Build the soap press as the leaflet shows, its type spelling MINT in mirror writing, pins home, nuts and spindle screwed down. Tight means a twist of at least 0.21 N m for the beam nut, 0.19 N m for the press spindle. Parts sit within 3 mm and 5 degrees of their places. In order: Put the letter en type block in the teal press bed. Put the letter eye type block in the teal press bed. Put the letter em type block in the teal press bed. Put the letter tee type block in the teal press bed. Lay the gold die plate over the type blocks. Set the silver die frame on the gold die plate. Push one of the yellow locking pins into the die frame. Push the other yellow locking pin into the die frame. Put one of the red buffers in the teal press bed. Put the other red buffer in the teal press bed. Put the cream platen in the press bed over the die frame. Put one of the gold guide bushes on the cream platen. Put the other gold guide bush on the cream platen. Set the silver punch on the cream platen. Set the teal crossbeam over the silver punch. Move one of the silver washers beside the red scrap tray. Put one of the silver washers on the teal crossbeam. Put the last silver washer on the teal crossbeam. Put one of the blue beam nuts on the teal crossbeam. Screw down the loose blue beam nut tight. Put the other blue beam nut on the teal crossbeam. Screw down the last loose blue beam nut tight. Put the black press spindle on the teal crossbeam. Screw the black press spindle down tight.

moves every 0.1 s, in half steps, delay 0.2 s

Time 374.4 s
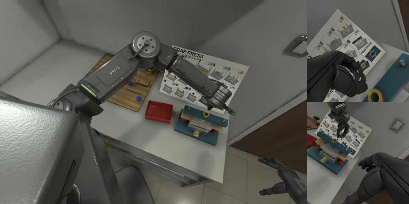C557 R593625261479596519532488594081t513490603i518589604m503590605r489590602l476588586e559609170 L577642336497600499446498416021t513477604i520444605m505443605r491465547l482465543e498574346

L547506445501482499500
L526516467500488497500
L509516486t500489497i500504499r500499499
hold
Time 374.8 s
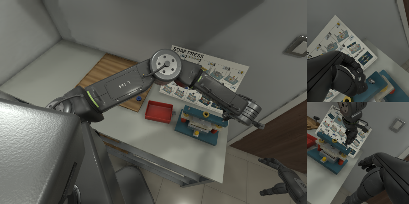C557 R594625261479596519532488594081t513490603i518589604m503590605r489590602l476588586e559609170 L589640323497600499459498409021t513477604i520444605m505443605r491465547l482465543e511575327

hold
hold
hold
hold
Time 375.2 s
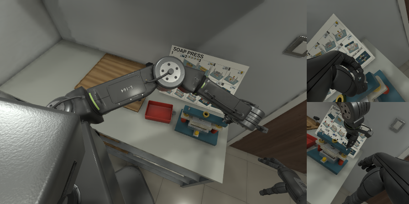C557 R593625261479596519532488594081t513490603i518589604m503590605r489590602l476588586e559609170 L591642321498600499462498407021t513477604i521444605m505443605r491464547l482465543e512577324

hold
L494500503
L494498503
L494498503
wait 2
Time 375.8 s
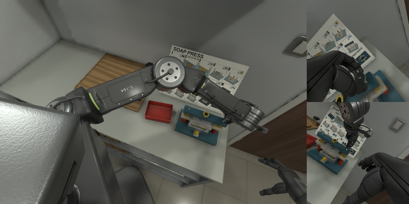C557 R593625261479596519532488594081t513490603i518589604m503590605r489590602l476588586e559609170 L591642321498600499462498408021t513477604i521444605m505443605r491464547l482465543e512577325

L494500503501500501500
L493502504503502503500
L493504504
L493504504
L493506501503500500500
L493506501
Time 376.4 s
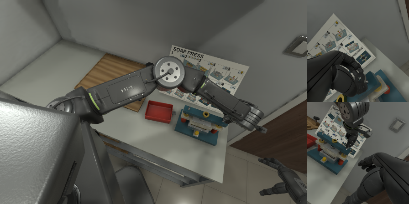C557 R593625261479596519532488594081t513490603i518589604m503590605r489590602l476588586e559609170 L590643322497600500461499408021t513477604i521444605m505443605r491464547l482465543e512577325

L496508501
L497508500
L499510501
L497512500
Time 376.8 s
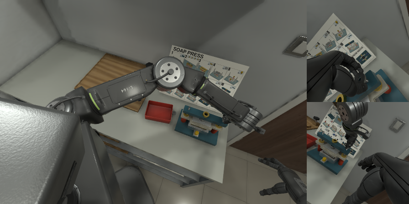C557 R593625261479596519532488594081t513490603i518589604m503590605r489590602l476588586e559609170 L590644322497600501461500408021t513477604i521444605m505443605r491464547l482465543e512577325

L496514501
L496514501
L497514503
L499514501t500492498i499502500
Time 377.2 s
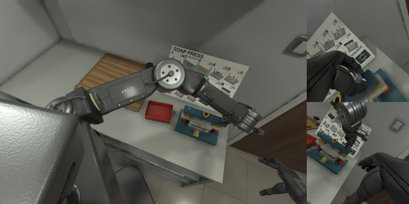C557 R593625261479596519532488594081t513490603i518589604m503590605r489590602l476588586e559609170 L590646322497600501461500408019t513477604i520448604m505442605r491464547l482465543e513579324

L497512500i499503500m500502500
hold
L496498501t501496499i500503500m500502500
Lt501495499m500502500
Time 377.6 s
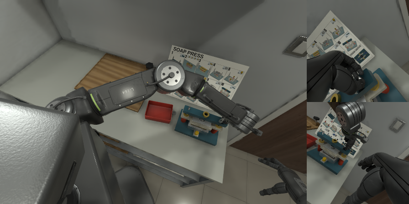C557 R593625261479596519532488594081t513490603i518589604m503590605r489590602l476588586e559609170 L590648322497600501462500408007t513468602i519449604m505449603r491464547l482465543e513580324

Li500503500
Lt500495499m500502500
Lt500494499i500502500m500502500
hold
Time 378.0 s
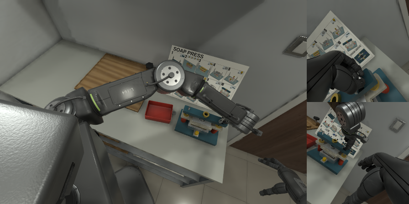C557 R593625261479596519532488594081t513490603i518589604m503590605r489590602l476588586e559609170 L590648322497600501461500408003t514468602i519452604m505451603r491464547l482465543e513580324

L498498504t500499500i500499500m500499501r500500501l500500501
L498498507t499506501i500494501m500495501r500502505l501501504
L497496508t499510501i501491501m500492501l500501504
L494496508t499508501i501494501m500495501r500501506l500501505
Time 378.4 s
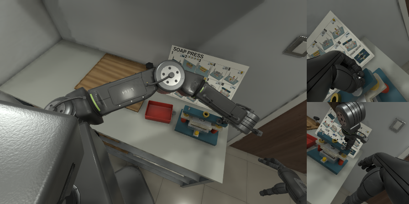C557 R593625261479596519532488594081t513490603i518589604m503590605r489590602l476588586e559609170 L590647322497600501461500408002t513467603i519453604m505452604r491464547l482465543e513580324

L491496508t500509501i500492501m500494501
L488496508t500504500i500495500m500497500r500500503l501501502
L487498510t500505500i500495500m500495500
L487498510l500500501
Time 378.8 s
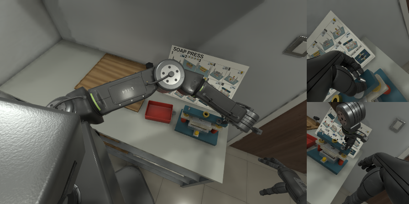C557 R593625261479596519532488594081t513490603i518589604m503590605r489590602l476588586e559609170 L590647323497600501462500408020t512477604i520445605m505445605r491466554l482467549e513580325

L487500512
L486500511
L484500510
L486498508
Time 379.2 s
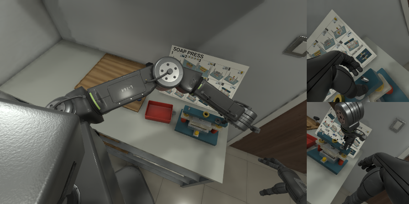C557 R593625261479596519532488594081t513490603i518589604m503590605r489590602l476588586e559609170 L589647324497600501462500408029t513481604i520440605m505440605r492466555l482467550e512579327

L486498505
L487496507
hold
L490498504
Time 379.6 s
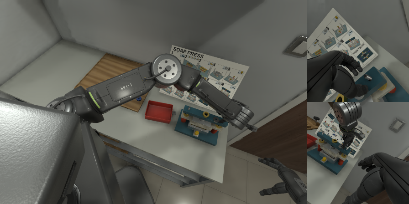C557 R593625261479596519532488594081t513490603i518589604m503590605r489590602l476588586e559609170 L587647326497600501461500408029t513482604i520440605m505440605r492466555l482467550e511578329

hold
L494498503
hold
hold
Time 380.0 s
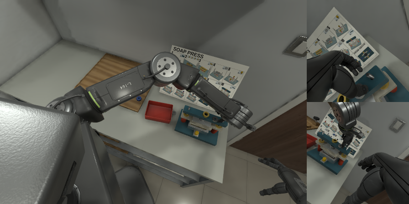C557 R593625261479596519532488594081t513490603i518589604m503590605r489590602l476588586e559609170 L586647326497600501461500408029t513482604i520440605m505440605r492466555l482467550e510578330

L497488500500502500500
L497480497500508500500
L494478497500518500500
L492484497499530499500
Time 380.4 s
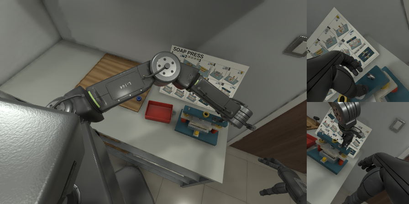C557 R593625261479596519532488594081t513490603i518589604m503590605r489590602l476588586e559609170 L586646326497600501461500408029t513482604i520440605m505440605r492466555l482467550e510578330

L487490498499540499500e477480531
L486494500499546499500
L484496498499550499500
L484496498499552499500
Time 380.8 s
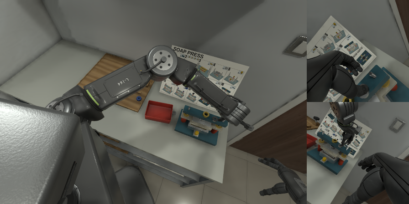C557 R593625261479596519532488594081t513490603i518589604m503590605r489590602l476588586e559609170 L585644326498600502447500415029t513482604i520440605m505440605r492466555l482467550e507575334

L484498498499552499500
L484498498499552499500
L486498500499552499500e468494536
L486496500497552500500
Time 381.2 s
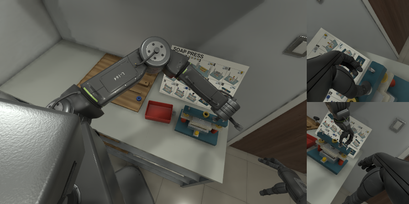C557 R593625261479596519532488594081t513490603i518589604m503590605r489590602l476588586e559609170 L583644325499600502426500433029t513482604i520440605m505440605r492466555l482467550e502572340

L487498498497552500500
L487498498497550500500
L487498498497544497500
L489498500499536499500
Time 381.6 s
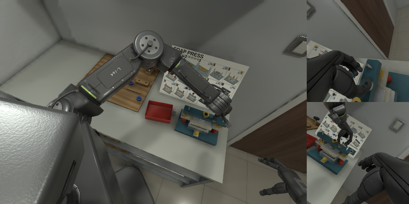C557 R593625261479596519532488594081t513490603i518589604m503590605r489590602l476588586e559609170 L582644325499600501410500456029t513482604i520440605m505440605r492466555l482467550e497572345

L489498500499528499500
L492498500499520499500
L494498500
hold
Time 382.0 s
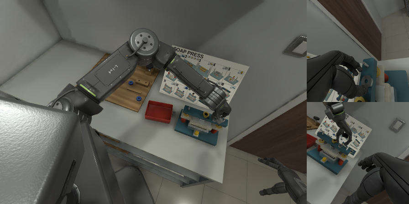C557 R593625261479596519532488594081t513490603i518589604m503590605r489590602l476588586e559609170 L580644325500600501403500475029t513482604i520440605m505440605r492466555l482467550e494572350

L496498501
hold
hold
Lt500501500i500499500
Lt500507501i499492501m499507497
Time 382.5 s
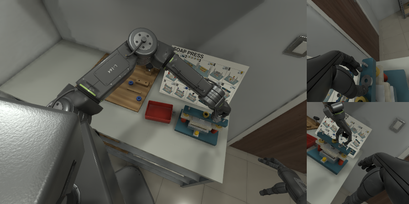C557 R593625261479596519532488594081t513490603i518589604m503590605r489590602l476588586e559609170 L580643325500600500402500478029t513482604i520440605m505440605r492466555l482467550e492573351

Lt500517501i497481501m499520481
Lt500524499i495477499m500521468
Lt500522498i495480497m500513467
Li496489498m501504478
Li497496499
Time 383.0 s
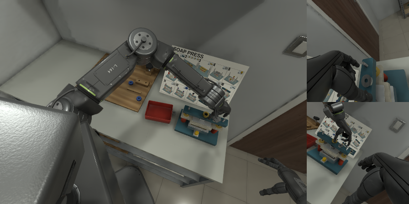C557 R593625261479596519532488594081t513490603i518589604m503590605r489590602l476588586e559609170 L580643325500600500402500478049t512501605i516418606m504461579r492466555l482467550e492573351

Lm500501495
Li499500500
Lt501492500i500505501
Lt500488497i500510498
Lt500485491i500511494
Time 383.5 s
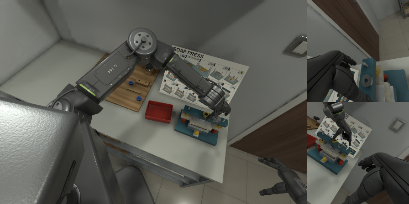C557 R593625261479596519532488594081t513490603i518589604m503590605r489590602l476588586e559609170 L580643325500600500402500478061t512510603i513412604m505463563r492466555l482467550e492573351

Lt500487487i500512487
Lt500489490i500511489
Lt501491494i501510493
Lt500499500i500501500l501500499
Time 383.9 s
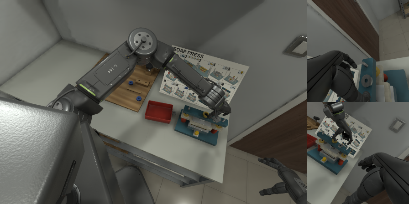C557 R593625261479596519532488594081t513490603i518589604m503590605r489590602l476588586e559609170 L580643325500600500402500478036t513493596i513426598m505464562r492466555l482467550e492573351

Lt500499500i500502500l501500500
Lt500499499i500502499
Lt500495499i501506498m500500498r500500499l500500499
Lt500499500i500501500m501500500r500500501l499500500
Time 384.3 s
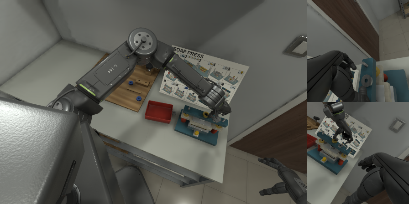C557 R593625261479596519532488594081t513490603i518589604m503590605r489590602l476588586e559609170 L580643325500600500402500478026t513487591i513434592m505464562r492466555l482467550e492573351

Lt500498500i500503500m500500499r500500499l500500499
L497500500t500501500i500499500m500500501r500500501l500500501
L497502500i500502500l501500500
L497506500t500501500i500499500
L497510500499502501500
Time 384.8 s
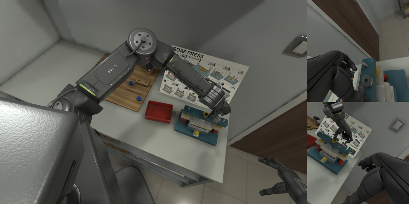C557 R593625261479596519532488594081t513490603i518589604m503590605r489590602l476588586e559609170 L580644325500600500402500478021t513484591i514438591m505464562r492466555l482467550e492573351

L497516500t500499500
L497522500
L497520500
hold
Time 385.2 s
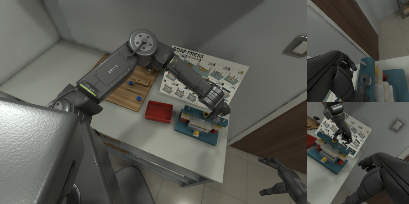C557 R593625261479596519532488594081t513490603i518589604m503590605r489590602l476588586e559609170 L580645325500600500402500479022t513485591i514437591m505464562r492466556l482467550e493574351

hold
hold
hold
L497508500e506500494
L497514500501500499500
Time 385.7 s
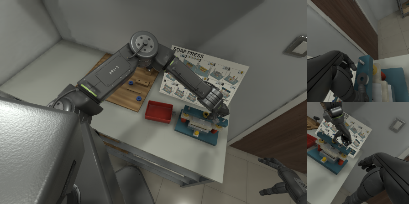C557 R593625261479596519532488594081t513490603i518589604m503590605r489590602l476588586e559609170 L580648325500600500402499479021t513484591i514437591m505464562r492466556l482467550e493575351

L497518500
L497516500
hold
hold
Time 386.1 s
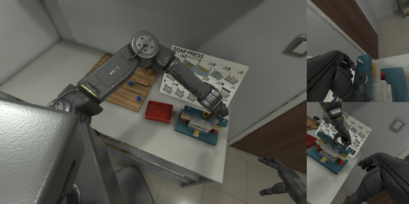C557 R593625261479596519532488594081t513490603i518589604m503590605r489590602l476588586e559609170 L580649325500600500402500479021t513484591i514437591m505464562r492466556l482467550e494575350

hold
hold
hold
hold
hold
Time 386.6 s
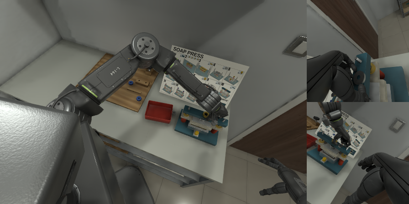C557 R593625261479596519532488594081t513490603i518589604m503590605r489590602l476588586e559609170 L580651325500600500402500479021t513484591i514437591m505464562r492466556l482467550e494576350

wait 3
L496500498
Lt501495500i501505500
hold
L497500500i501505500
Lt500498500i500505500
Li499500500
L497500500t500501499i500501499r500500499
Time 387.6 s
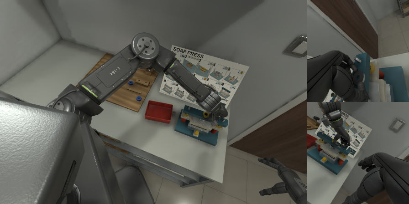C557 R593625261479596519532488594081t513490603i518589604m503590605r489590602l476588586e559609170 L580651325500600500402500479014t514480591i515442591m505464562r492466556l482467550e494576350

L497502500t500498499i501503499m500500497r500500497l500500498
hold
L497502500t500497499i500505499l500500498
Lt500496499i500505499m500500497r500500498l500500498
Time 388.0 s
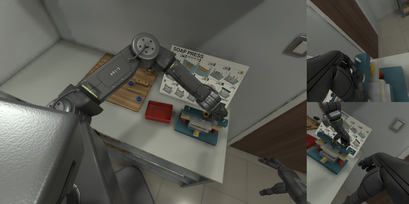C557 R593625261479596519532488594081t513490603i518589604m503590605r489590602l476588586e559609170 L580651325500600500402500479014t514480590i515443591m505463561r492466554l482467549e494576350

Lr500500498
Lm500500497r500500498l500500498
Lm500500497r500500498
hold
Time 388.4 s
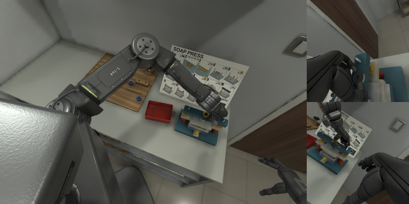C557 R593625261479596519532488594081t513490603i518589604m503590605r489590602l476588586e559609170 L580651325500600500402500479013t514479590i514444591m505463557r492466552l482467546e494576350

Lm500499498r500499498l500499499
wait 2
L497492500
L497484500t501498499i501504499r500499499
L499476499m500500501r500499500
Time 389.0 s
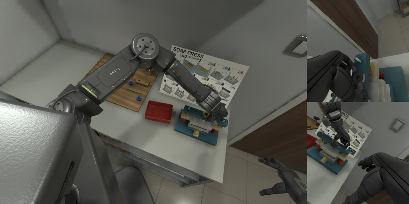C557 R593625261479596519532488594081t513490603i518589604m503590605r489590602l476588586e559609170 L580651325500600500402500479013t514479590i514443591m505462554r492465549l482466545e494576350

L499472499t500498499
L501472499
L507472499
L518480496m500501501r500500501
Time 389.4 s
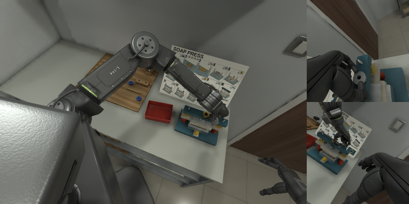C557 R593625261479596519532488594081t513490603i518589604m503590605r489590602l476588586e559609170 L580649324500600500402500479013t515479591i515444592m505462555r492465549l482466545e494575350

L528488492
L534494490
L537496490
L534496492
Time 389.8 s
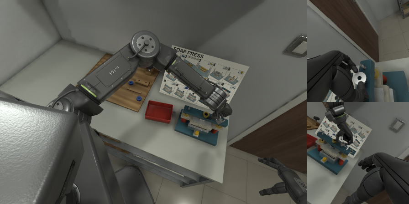C557 R593625261479596519532488594081t513490603i518589604m503590605r489590602l476588586e559609170 L583645324500600500402500479013t514479591i515444592m505463556r492465550l482466545e495574349

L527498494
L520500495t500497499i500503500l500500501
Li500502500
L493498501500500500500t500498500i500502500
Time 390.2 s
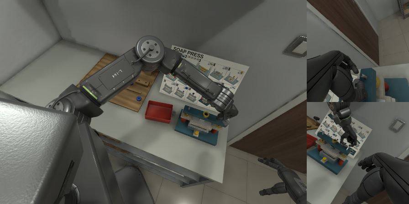C557 R593625261479596519532488594081t513490603i518589604m503590605r489590602l476588586e559609170 L588645322500600500402500479010t514478590i515447590m505463556r492465550l482466545e499576345

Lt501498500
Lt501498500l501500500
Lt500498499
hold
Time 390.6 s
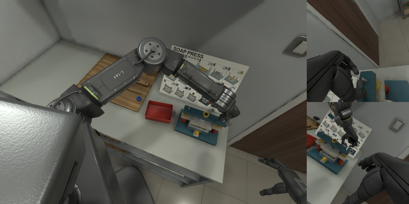C557 R593625261479596519532488594081t513490603i518589604m503590605r489590602l476588586e559609170 L589645322500600500402500479006t514475590i515449590m505463556r492465550l482466545e500576345

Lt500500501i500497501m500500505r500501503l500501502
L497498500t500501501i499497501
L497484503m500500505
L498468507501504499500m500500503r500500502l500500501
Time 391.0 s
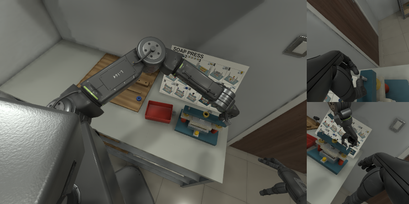C557 R593625261479596519532488594081t513490603i518589604m503590605r489590602l476588586e559609170 L589645322500600500402500479005t514473589i515449591m505464557r492465551l482466546e499576345

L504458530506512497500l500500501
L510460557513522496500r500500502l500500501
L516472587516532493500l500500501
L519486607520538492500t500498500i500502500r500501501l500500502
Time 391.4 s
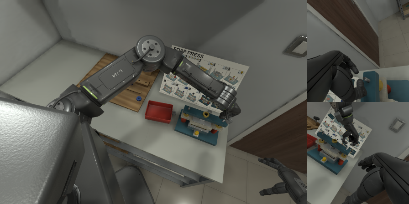C557 R593625261479596519532488594081t513490603i518589604m503590605r489590602l476588586e559609170 L589641323500600501402500481007t514474590i515446592m505464562r492465554l482467548e499575346

L521510612520542489500t500496500i501505500
L523532608522544488500
L522554595520544486500i500504500
L521570580522544485500t500498500
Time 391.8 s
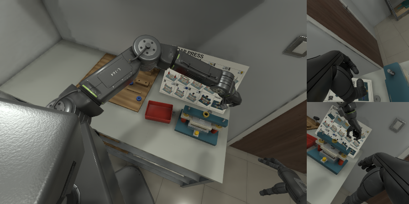C557 R593625261479596519532488594081t513490603i518589604m503590605r489590602l476588586e559609170 L593638338504599510400504500004t514473590i515448592m505464562r492466555l482467550e496578349

L517582561522544482500t500498500
L512588544522546482500t500500499i500502499
L505588531522546479500t500500501i500501500
L498588521520544478500t500499500i500501500
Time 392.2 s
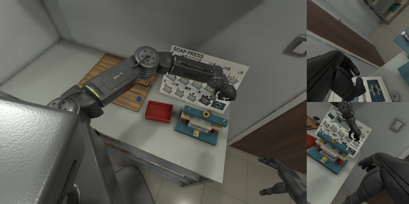C557 R593625261479596519532488594081t513490603i518589604m503590605r489590602l476588586e559609170 L597648351515597518404510524000t514470590i515452592m505464562r492466555l482467550e496591351

L491596514518540478500t500498499i500503499m500500498r500500498l501500498
L487608510515536481500t500499500i500501500m500499500r500500501l501500500
L487612507512526486500i500499500m500500501r500500501
L489604503507518490500m500500501
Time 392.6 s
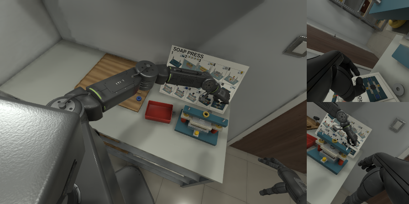C557 R593625261479596519532488594081t513490603i518589604m503590605r489590602l476588586e559609170 L599662356530593522414516548000t515469590i515453592m505464562r492466555l482467550e495606349

L492584500
L492562497503506497500
L492538497
hold
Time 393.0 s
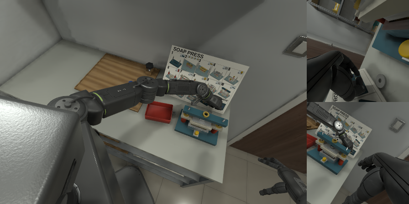C557 R593625261479596519532488594081t513490603i518589604m503590605r489590602l476588586e559609170 L598678357538590522421519559000t515469591i516452592m505464562r492466556l483467550e497619342

hold
hold
L496496498
hold
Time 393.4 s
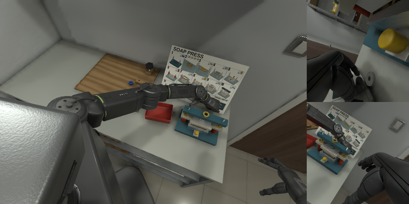C557 R593625261479596519532488594081t513490603i518589604m503590605r489590602l476588586e559609170 L598683357539590522422519560000t515469591i516452592m505464562r492466556l483467550e499622337

hold
hold
hold
hold
